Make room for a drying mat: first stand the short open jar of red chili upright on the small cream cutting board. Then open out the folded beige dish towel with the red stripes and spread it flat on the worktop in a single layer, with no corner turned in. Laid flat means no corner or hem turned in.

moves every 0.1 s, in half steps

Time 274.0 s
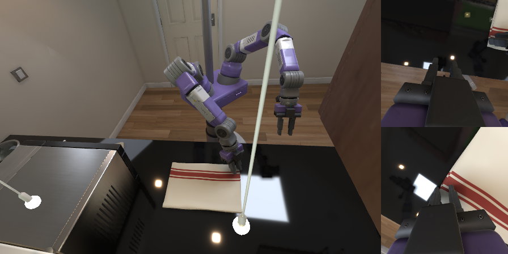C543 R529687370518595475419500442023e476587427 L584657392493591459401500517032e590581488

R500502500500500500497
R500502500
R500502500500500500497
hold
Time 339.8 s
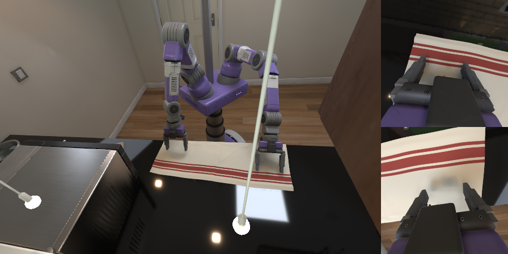C543 R458681402494595471402499519088e477558453 L564686365486569429402500520090e578608471

R488496405476502505500
R487494411476502505500
R485494411476504503500
R487498409476504503500
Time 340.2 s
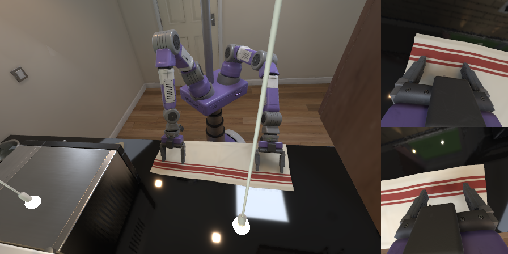C543 R455680383490589455402500521088e467564449 L564686365486569429402500520090e578608471

R491512425480502504500
R498530450486502504500
R499534474490502501500
R500526488
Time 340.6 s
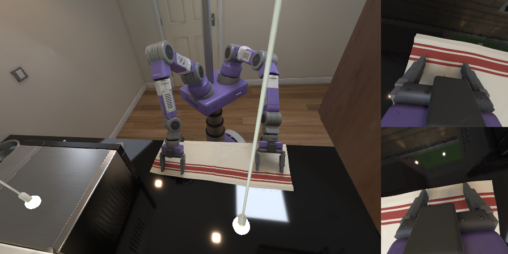C543 R454686373487584447403500523088e458572443 L564686365486569429402500520090e578608471

R500514484498496500500 L500504498502498500500
R500506472500494500500 L500504496502496500500
R495504462500492500500 L497502492500494500500
R497504456500492500500 L497502490500494500500
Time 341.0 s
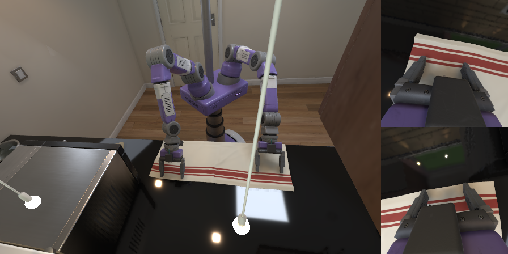C543 R454687367490584446402500518088e458575440 L564686365488569429401500517090e576608471

R497504458500492500500 L497504490500494500500
R499504458500492500500 L497504490500492500500
R497504458500492500500 L497504492500492500500
R499504458500492500500 L495504493500494500500
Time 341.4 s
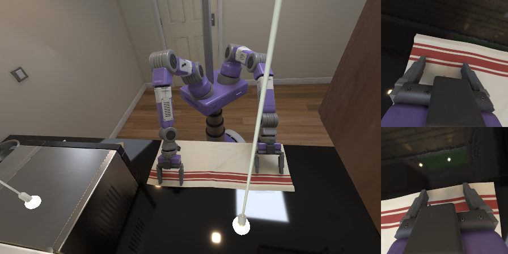C543 R453687358493584446401500513088e461579436 L563686363492569428401500512090e571608470

R500504472500494500500 L497502494
R500504488
hold
hold
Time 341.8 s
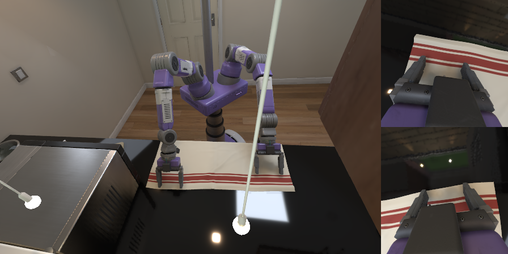C543 R453687355494584445401500511088e463580435 L563686363492569428401500511090e570609470

hold
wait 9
R499504478502494500500 L497504494502494500500
R499504456502490500500 L495504493502490500500
R499504446500488500500 L493504491500490500500
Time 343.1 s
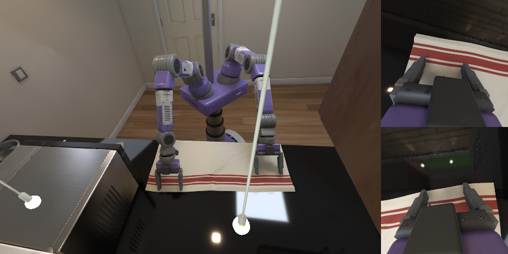C543 R453687351496584446400500507088e465583432 L562686362495570428400500507090e567609469

R500504448500488500500 L493504491500490500500
R499504448500488500500 L491504493500490500500
R500504448500488500500 L491504491500488500500
R500504448500490500500 L491504491500488500500
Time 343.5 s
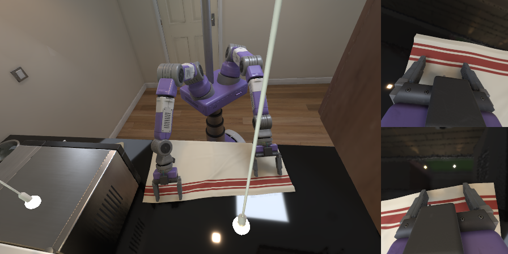C543 R453687340501584446400500498088e468590427 L561686360501569428400500499090e560610468

R501504447500488500500 L491504491500490500500
R501504447500488500500 L491504491502490500500
R501504447498488500500 L489504491502488500500
R499504448498488500500 L489504491500488500500
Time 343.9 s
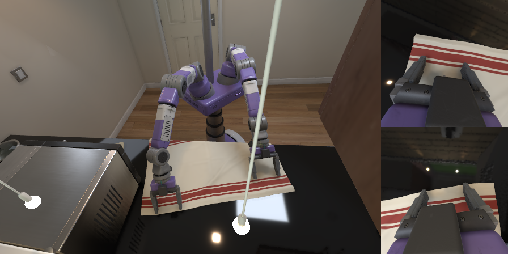C543 R453687328506584446401500489088e469601422 L559686359507570429400500491090e553613468

R500504454500490500500 L489504491500490500500
R500504472500494500500 L493504495
R501504490 L496504499500498500500
hold
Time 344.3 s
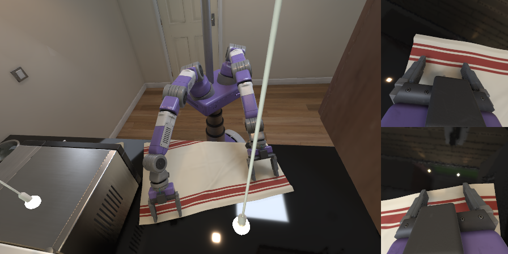C543 R453687322509584446401500484088e469610420 L557686358510569429401500486090e550615468

hold
hold
hold
hold
R500500500 L500500500
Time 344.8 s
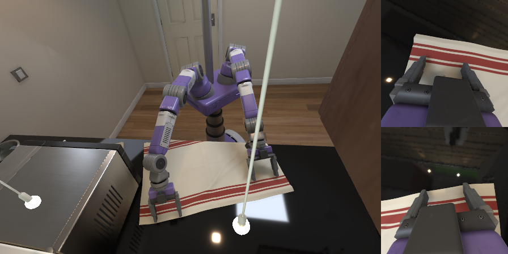C543 R453687322509584446401500484088e469610420 L557686358510569429401500486090e549615468

R507478505498502500500 L499478506
R518454512496502499500 L498458516500502500500
R547456518492502497500 L493460537498500500500
R577478523488500498500 L489482556498496500500
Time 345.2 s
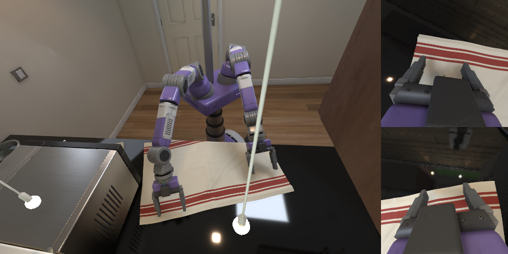C543 R461680325509581442401501485088e470599423 L556680364510569428401500486090e548604470

R591494521488498500500 L485494560498494500500
R593498517488498500500 L486498562498494498500
R595498518488498498500 L486498564498494498500
R593498521488498498500 L486498564
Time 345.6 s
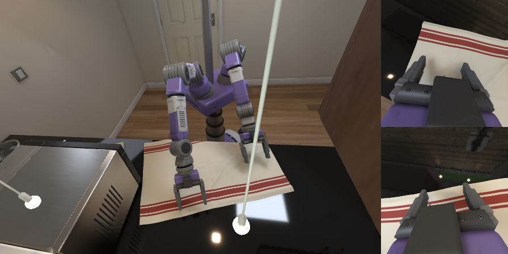C543 R481679329511575434401500484088e474589426 L553679378513567427402500482090e538592476

R593498519488498498500 L486500562498496500500
R595500516488498498500 L486502562498494500500
R593500517488498498500 L486502562498494498500
R587502517488498498500 L485504558498494498500
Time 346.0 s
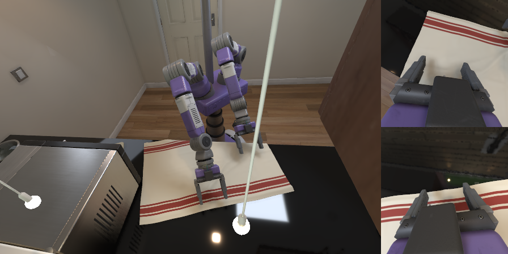C543 R502679333513568428402500482088e474588427 L550679392516566426402500478090e529586483

R566520514492500497500e499524488 L491520541
R541538507494500499500 L495536523498498500500
R518540502 L497536508
R508528499 L498526498
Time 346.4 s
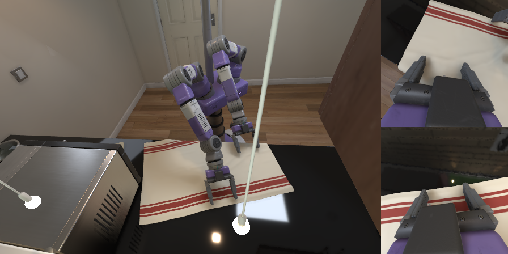C543 R510686334513565425402500482088e474594424 L549686396518565426403500477090e524588484

R504512487500504498500 L510512481500504500500
R503504475500508500500 L520506465500510500500
R504504467502510500500 L527504454500510500500
R504504467502510500500 L527504454502510500500
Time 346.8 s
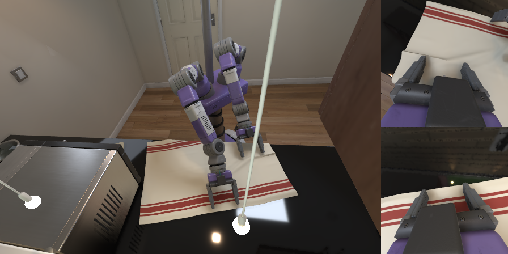C543 R511686329509565425401500488088e479596422 L553686389513565425402500483090e531590480

R500504468500510500500 L523504455502510500500
R500504470500508500500 L521504459500510500500
R502504482 L515504474
R501504494
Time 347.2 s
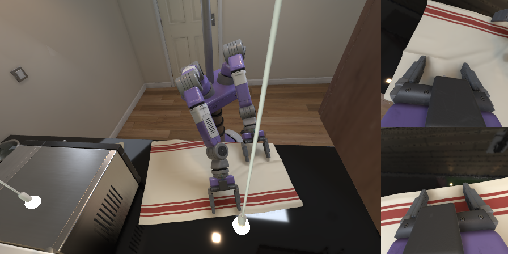C543 R511686324505565424400500493088e486599421 L556686382509565424401500488090e541593476

hold
hold
hold
hold
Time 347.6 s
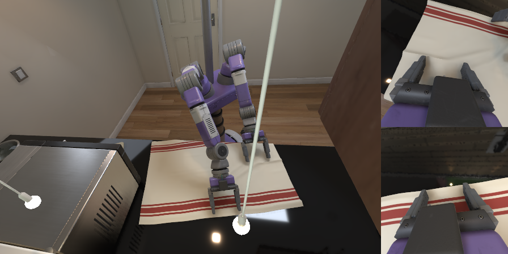C543 R511686324505565424400500493088e486599421 L556686382509565424401500488090e541593475

hold
hold
hold
R498504486500506500500 L507504479502504500500
R499504472500510500500 L515504460502508500500
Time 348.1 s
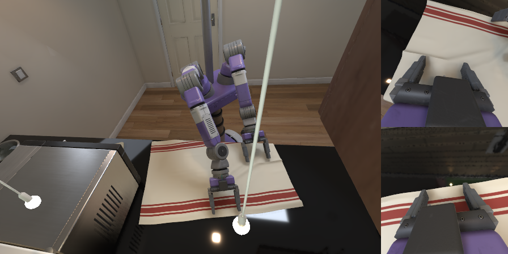C543 R511686324504565424400500495088e487600421 L557686380508565424401500489090e543594475

R502506466502510500500 L522504451500510500500
R500506468502510500500 L520504451500510500500
R498504468500510500500 L516504452500510500500
R498504466500508500500 L516504450502510500500
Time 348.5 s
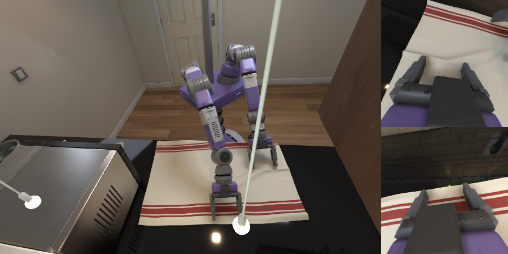C543 R510686317498565424400500503088e497604420 L561686370503565424400500496090e555600471

R498504466500508500500 L516504450502512500500
R498504466500510500500 L514504450500512500500
R496504466500510500500 L512504450500510500500
R494504468500510500500 L512504450500510500500
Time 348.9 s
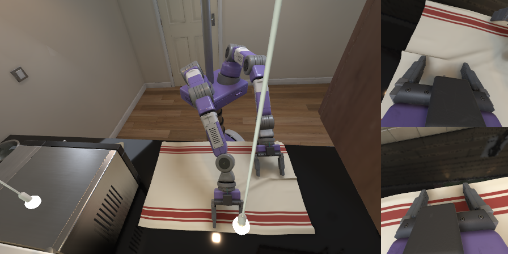C543 R510686309493565424400500509088e497614418 L564686359496565424400500505090e567612469

R493504475500508500500 L511502458500508500500
R496504480500506500500 L508502467500506500500
R496504482500504500500 L498500468498506500500
R494504485500504500500 L505502479
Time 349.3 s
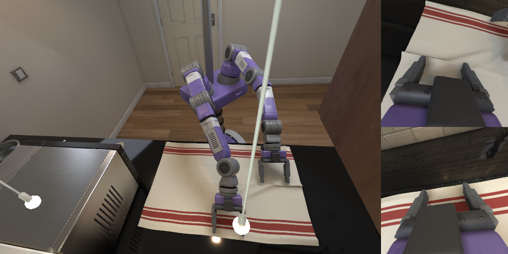C543 R510686305489565424401500514088e497623417 L565686351492565424401500510090e568630468

L509504493500500500500
L506504499
hold
hold
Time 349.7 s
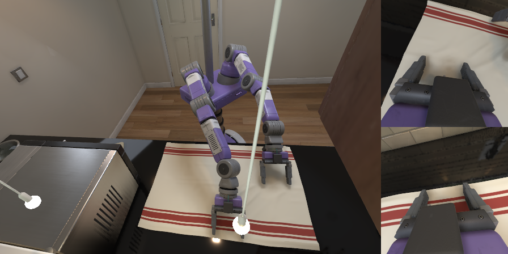C543 R509686304488565424401500515088e498626417 L566686350492565424401500510090e566635468

hold
R498480502502500500500 L498480500
R497458508 L499456504
R489446526504500500500 L502446516502502500500
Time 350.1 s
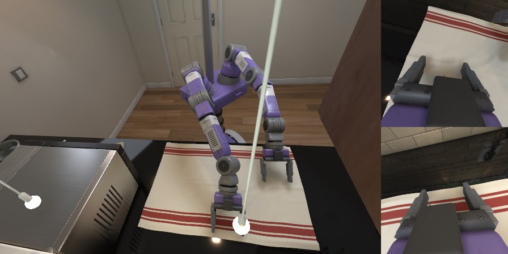C543 R509681305488565425401500515088e496620417 L566680350492565424401500510090e569627468

R474454552508500499500 L504456530506502499500
R464462567510500499503 L506462533508502499500
R456470580512502499500 L505468538510502499500
R452472587514502496500 L507470541510502499500
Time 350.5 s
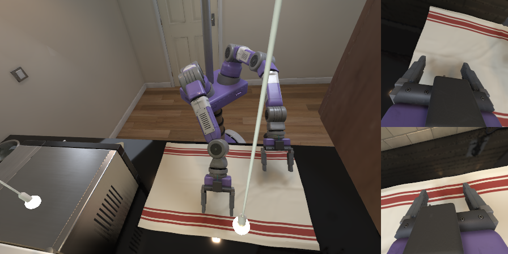C543 R500673321489571430401500516089e489596422 L568673358492570429401500512090e575609470

R453470589516500496500 L505470544508502499500e525440521
R451472589516500498500 L505470544510502499500
R453472589514500498500 L507472541510502499500
R455472588514500498500 L507470539510502499500
